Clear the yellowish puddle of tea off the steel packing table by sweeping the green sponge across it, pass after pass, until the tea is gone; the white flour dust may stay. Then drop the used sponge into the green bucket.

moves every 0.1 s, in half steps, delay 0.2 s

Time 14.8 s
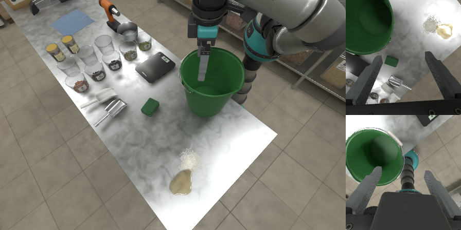C563 R518582414500600500505500600080e553556461 L515595338500600500495500400080e577562332

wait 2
L501500496
L503500490502498501500
L506500485503498502500
L508500479504498505500e517506490
L512502471504498505500
L512504467505496506500
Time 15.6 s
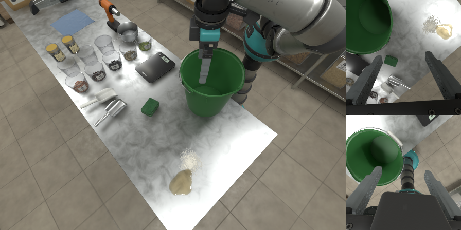C563 R518582414500600500505500600080e553556461 L516595336498600502496502400080e578563330

L514506461505496506500e526512482
L517508458507496508500
L518510456510496507500e530520477
L520516453510496507500
L519522452510498510500e531530476
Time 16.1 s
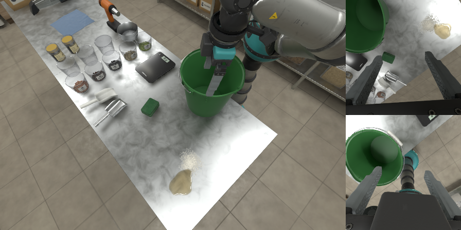C563 R518582414500600500505500600080e553556461 L520596325491599508499508400080e585567325

L519528452511498508500
L518532456513500510500e528538476
L514540458513502510500
L510546463513504510500e522548474
L504552471514506511500
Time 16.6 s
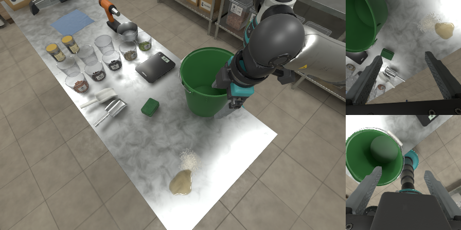C563 R518582414500600500505500600080e553556461 L525604313482597519499519402080e593576318

L498556479514508511500e511556478
L491562486513512510500
L484562495513514510500
L472562507513518512500e485558486
L465558516512522511500e476558489
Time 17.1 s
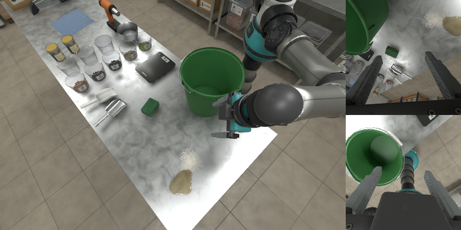C563 R518582414500600500505500600080e553556461 L525619306475591534489532406080e596591312

L457556528509524512500e466556492
L448548539508526513500
L444542548505528514500
L439532554501532516500e446536505
Re497492508 L434524561498534516500e443524510
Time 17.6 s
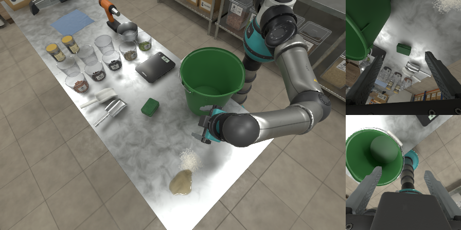C563 R518582414500600500505500600080e553556461 L513634314474584548464538415080e589606309

Re498500503 L432512567495534516500e440510513
Re498506499 L428502576491538518500e431504518
Re498506499 L430492577487540520500e432494521
Re498506499 L438484573483538520500e439484524
L444476571481536518500e441472528
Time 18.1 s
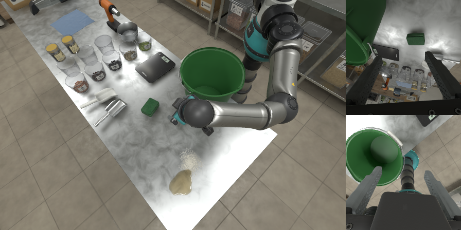C563 R518582414500600500505500600080e553556462 L495638331478582553433527431080e572612312

L447474570478538519500e444464531
L450476567473540520500e446458535
Re506496499 L454482561470542517500e452454537
L462488551468540516500e457454538
L469498544466540512500e464456538
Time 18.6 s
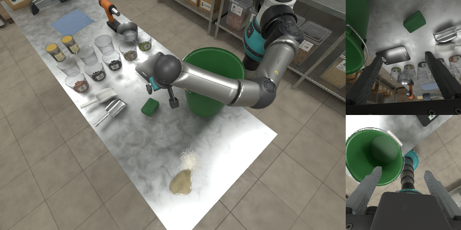C563 R518583414500600500505500600080e552557461 L480632351481589541409500459080e556604320

L475508534467540508500e468458539
L476512522466538505500e473460540
L480512513466536505500e478462539
L484510505468534503500e482466537
L487506498469532502500e485468534
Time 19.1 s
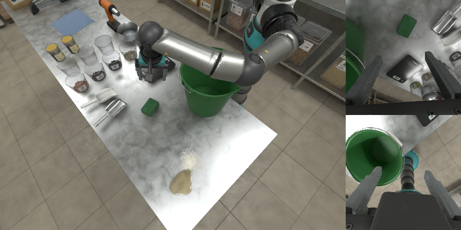C563 R518582414500600500505500600080e553555462 L472633360485597518401485499080e545592331

L486502492472528501500e488468533
L487500488472526501500e490470533
L488496486473522500500e493472530
L489492484474520501500e494472528
L490488483477518500500
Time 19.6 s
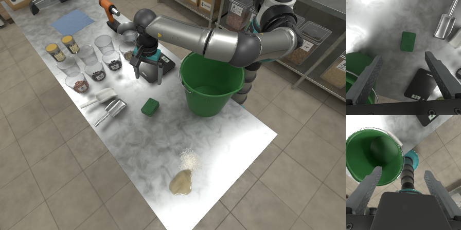C563 R518582414500600500505500600080e553556461 L469634358486599493405489530080e541583341

L493488482480516500500e499480522
L493488482483512500500
L495488486486510499500e500484517
L496490489487508498500
L496492492490506500500
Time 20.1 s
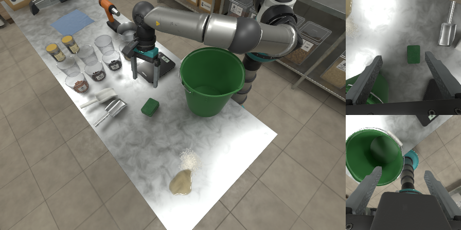C563 R518582414500600500505500600080e553556461 L466631354484596476411496546080e541577347

L498496493493504500500
L499496494e502492504
hold
hold
hold
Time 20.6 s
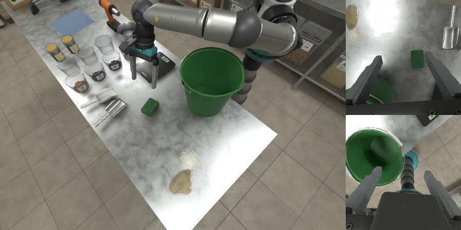C563 R518582414500600500505500600080e553556461 L466629352484594471413500549080e540575350

L498522506
L495544514e489526492
L490558517e482542487
L488566519e480548490
L488574523
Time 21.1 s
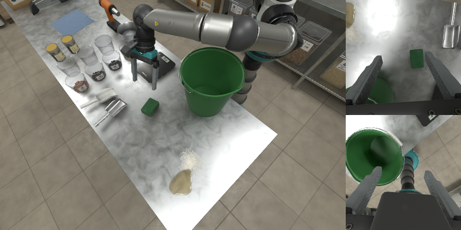C563 R518582414500600500505500600080e553556461 L465636354484594471413500550080e539577349

L487580528
L488584529
L488588526e477554508
L488586526
L488582526
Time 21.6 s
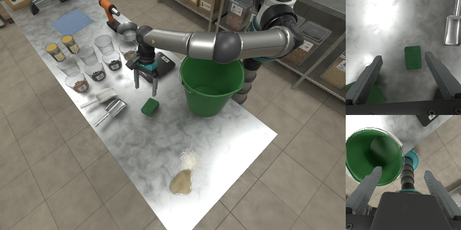C563 R518582414500600500505500600080e553556461 L462657360484594470413501549080e533589350

L491574526499502502500
L494570521
L495560514
L494548511
L498526506
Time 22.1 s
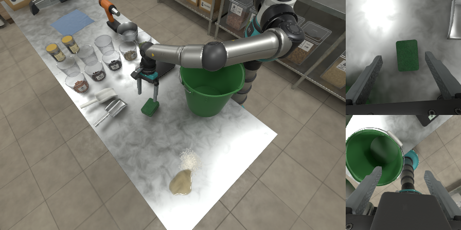C563 R518582414500600500505500600080e553555462 L459679367484594470413501550080e527602355

L500508503
hold
hold
hold
Le498484509
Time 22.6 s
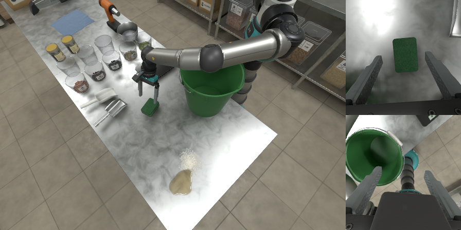C563 R518582414500600500505500600080e553555462 L459684368483594470413500550080e526606357

Le498472516
Le498472519
Le498476519
Le497476520
Le499478522
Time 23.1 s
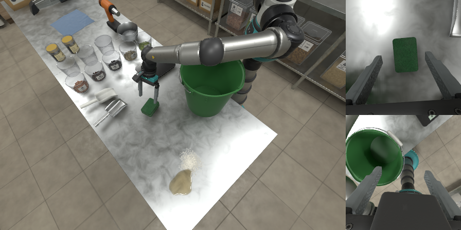C563 R518582414500600500505500600080e553556461 L459684368483594470413500550080e526601360

hold
hold
hold
L500500500
hold
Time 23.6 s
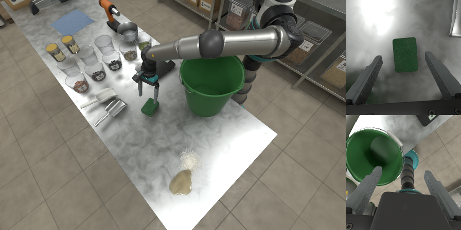C563 R518582414500600500505500600080e553556461 L458684368483594470413500550080e525597364

L500502500
L500516500
L503534500
L503550500e496544489
L500560500
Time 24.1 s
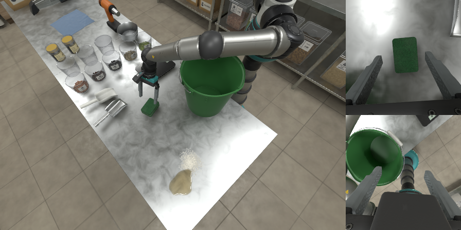C563 R518582414500600500505500600080e553556461 L459686368483594470413500550080e525598364

L498566496e498562493
L497564498502502501500
L500558497e500558497
L499548502500500500500
L501528498
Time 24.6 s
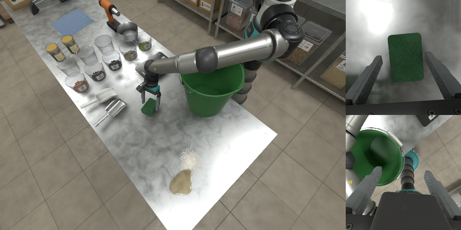C563 R518582414500600500505500600080e553555461 L458703367483594471414500550080e524613363

hold
L500500500
hold
L500502500500500500466
hold
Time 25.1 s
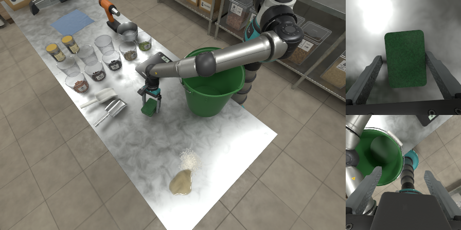C563 R518582414500600500505500600080e553556461 L459708367483594471413500550080e524619363

hold
hold
hold
hold
hold
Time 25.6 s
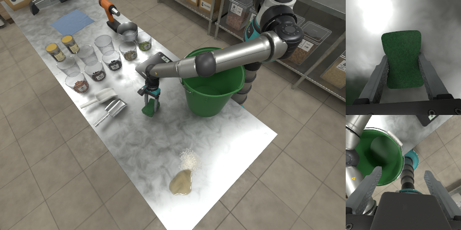C563 R518582414500600500505500600080e553556461 L459708367483594471413500550048e524619363

L500500500
hold
hold
L500500500500500500490
hold
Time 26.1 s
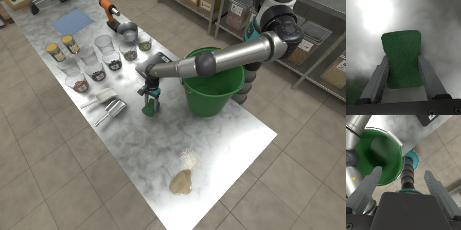C563 R518582414500600500505500600080e553556461 L459708367483594471413500550048e524619363

hold
hold
hold
hold
L500484503e504498488
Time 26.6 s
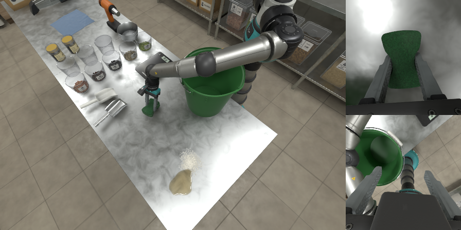C563 R518582414500600500505500600080e553556461 L459708367483594471413500550040e524619363

L500466503
L498456499
L497454498
L498454493
L501458486
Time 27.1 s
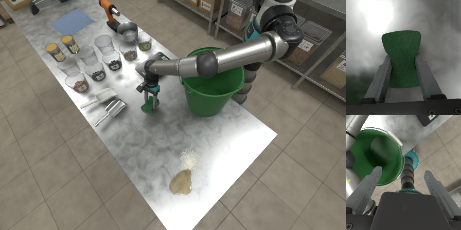C563 R518582414500600500505500600080e553556461 L459700368483594471413500550040e525616361

L503460470500502500500
L504462451500504500500
L506470432501506498500
L506478422501506498500
L508488423500506500500
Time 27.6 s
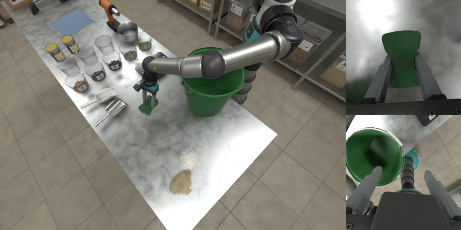C563 R518582414500600500505500600080e553556461 L459689359483594471415500552040e527609353

L508494429500508500500
L512498427500508500500
L514500421500508500500e528496459
L517502420500510500500
L519500422499510502500
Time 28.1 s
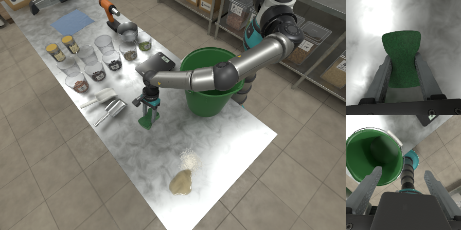C563 R518582414500600500505500600080e553556461 L462687338481594473418500558040e535608340

L520502423500508500500
L518502423500508500500
L518506423500508500500
L516510425500508500500
L516514429500506500500
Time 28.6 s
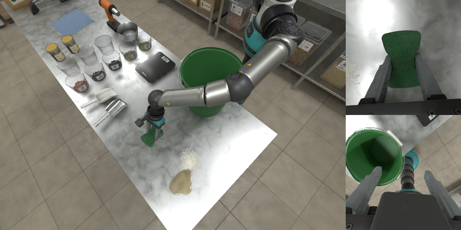C563 R518582414500600500505500600080e553556461 L467687316479594475424500565040e543609330

L516518432499506502500
L518518439499506502500
L518518446500506500500e509508492
L519520452500504500500
L520520457500504500500
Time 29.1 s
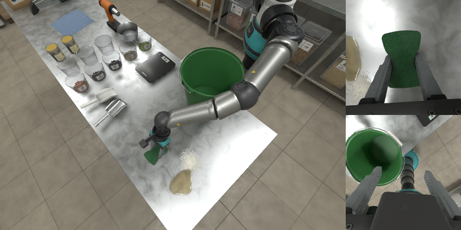C563 R518582414500600500505500600080e553556461 L472692298477594476428500569040e549613325

L522524461498504499500
L520526467500504500500
L516526469
L512524471500502500500
L505514484
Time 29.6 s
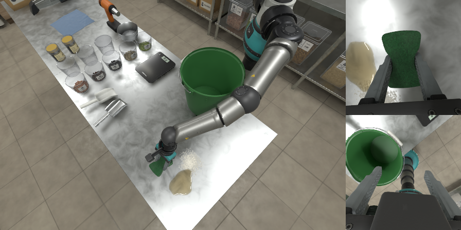C563 R518582414500600500505500600080e553556461 L477698287476594477431500572040e551617323

hold
hold
L501516498
L502532497
L502534497
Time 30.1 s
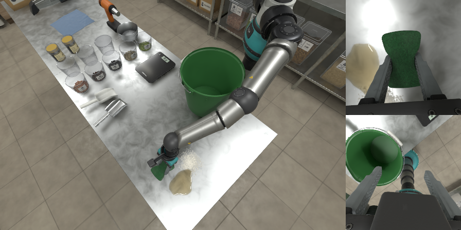C563 R518582414500600500505500600080e553556461 L478701284476594477431500573040e551620324

L505526496
L506516495500498500500
L504508495
L507506490500498500500
L515504484500496500500
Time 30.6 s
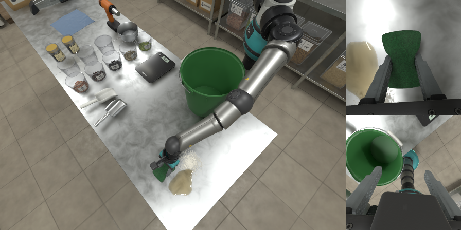C563 R518582414500600500505500600080e553556461 L480708283476594477431500572040e549625326

L520504477498494499500
L521504476498494499500
L522502474500494500500
L525502474500494500500
L524502475500494500500
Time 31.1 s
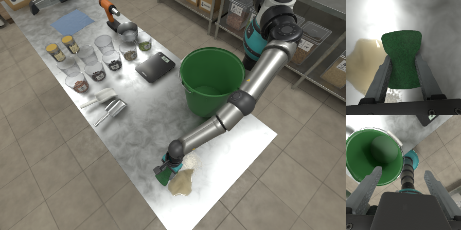C563 R518582414500600500505500600080e553556461 L483708278477594476428500569040e551625325

L524502475500494500500
L525502474500494500500
L526500475498492499500
L530500473498492499500
L530502473500492500500
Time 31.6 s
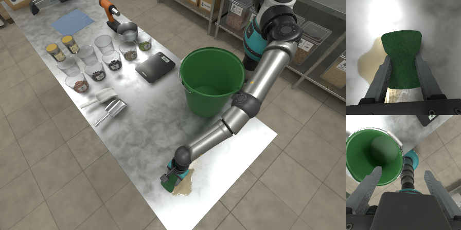C563 R518582414500600500505500600080e553556461 L490708271478594474424500565040e554625322

L530502473501492498500
L532500474501492498500
L532500474500492500500e513492492
L532502474500492500500
L532502477500494500500
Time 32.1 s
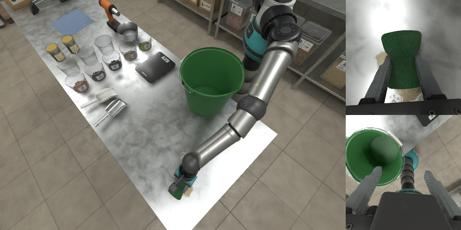C563 R518582414500600500505500600080e553556461 L498708264481594473419500559040e558625320

L534504475500494500500
L534504475500492500500
L531504478500494500500
L530502480498494499500
L528502483498494499500
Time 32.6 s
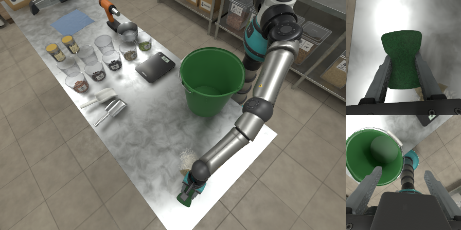C563 R518582414500600500505500600080e553556461 L507708258482594472415500553040e562624317

L525502484500494500500
L523504482500494500500
L522504484
L518504489501496498500
L512504494
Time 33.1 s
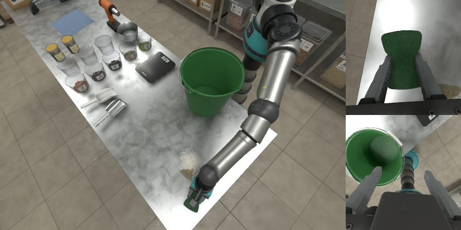C563 R518582414500600500505500600080e553556461 L514708253483594470413500549040e566624315

L504504498
hold
hold
L506500505
L513498512
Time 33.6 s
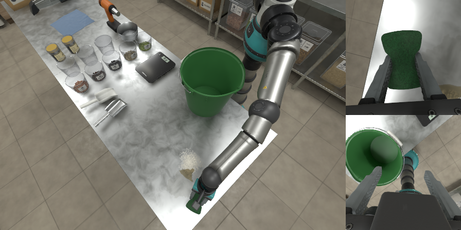C563 R518582414500600500505500600080e553556461 L516708252484594471412500547040e567624315

L520498523
L525500534500498500500
L526500539
L524500541
L520502540500502500500
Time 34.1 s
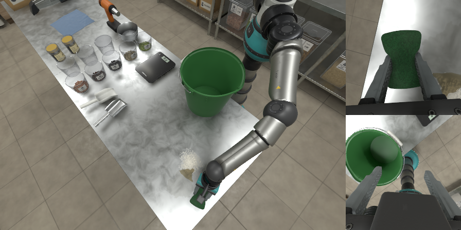C563 R518582414500600500505500600080e553556461 L521708257485594470411500546040e576619312

L512504537
L502504531500504500500
L492506527
L487506520503504500500
L484504515503506500500
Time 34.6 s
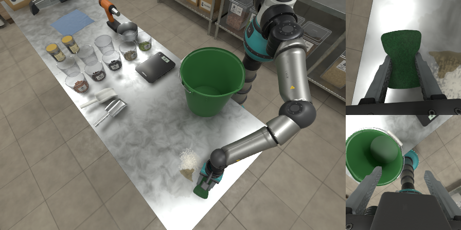C563 R518582414500600500505500600080e553556461 L524708267484594470412500548040e586616309

L476502515
L474500515500506500500
L474502515500506500500
L474502515500506500500
L471502518500506500500
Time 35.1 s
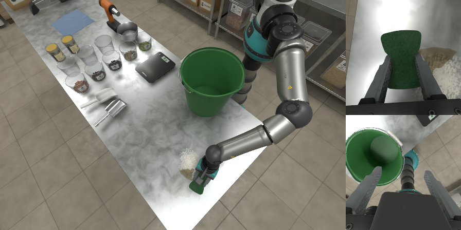C563 R518582414500600500505500600080e553556461 L519708271483594471415500552040e584616310

L470502520502508501500
L472504521502508501500
L473504522500508500500
L472502524500508500500
L471502526500508500500
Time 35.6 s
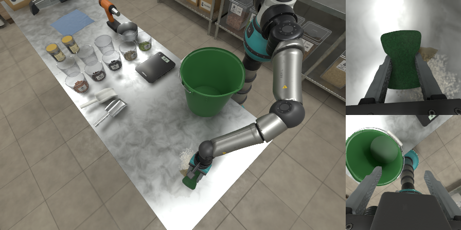C563 R518582414500600500505500600080e553556461 L512708276481594472418500557040e579617310

L472502524500508500500
L474502525502508501500
L474502525503508500500e478496506
L474500525501508498500
L472500524500508500500
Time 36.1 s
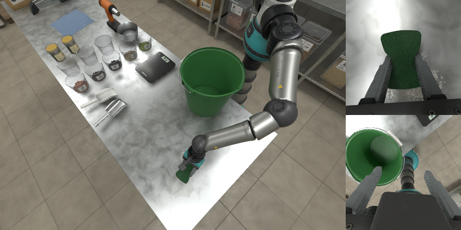C563 R518582414500600500505500600080e553556461 L505708283479594474422500563040e575618312

L476502522500506500500
L475502524500506500500
L476504525500508500500
L478502523500508500500
L479500522502506501500
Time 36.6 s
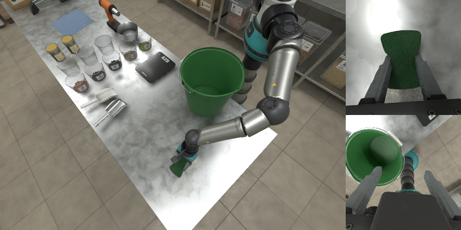C563 R518582414500600500505500600080e553555462 L498708289478594475427501568040e570618313

L479502522502506501500
L481504518500506500500
L485502516500504500500
L489502514500504500500
L493502510
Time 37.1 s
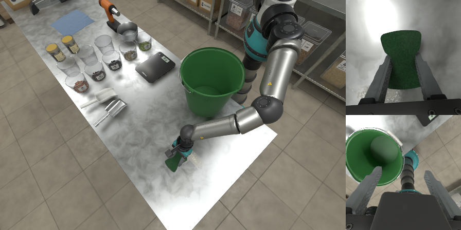C563 R518582414500600500505500600080e553555462 L493708295476594477431501572040e566618315

hold
hold
hold
L492498497
L483494490
